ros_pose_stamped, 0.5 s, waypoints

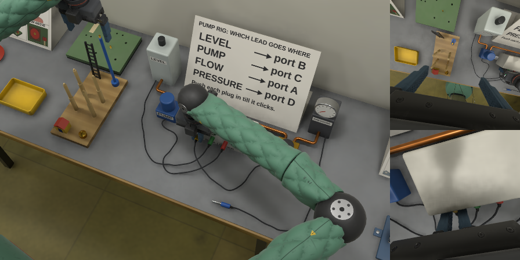R 736 -66 45, -1 0 -100, -1 -100 0, 13. L 782 266 354, 0 0 -100, 0 -100 0, 110. Camera 55 -444 1411, 44 25 -86, 40 -92 -6
right_pose: {position: {x: 0.7357, y: -0.0660, z: 0.0452}, orientation: {x: 1.000, y: -0.005, z: -0.004, w: 0.002}}
right_gripper: {position: 0.0126}
left_pose: {position: {x: 0.7818, y: 0.2665, z: 0.3537}, orientation: {x: 1.000, y: 0.000, z: -0.001, w: 0.000}}
left_gripper: {position: 0.1100}

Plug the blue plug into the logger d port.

right_pose: {position: {x: 0.7362, y: -0.0654, z: 0.0489}, orientation: {x: 1.000, y: -0.005, z: -0.001, w: 0.003}}
right_gripper: {position: 0.0276}
left_pose: {position: {x: 0.7817, y: 0.2669, z: 0.3537}, orientation: {x: 1.000, y: 0.000, z: 0.000, w: 0.000}}
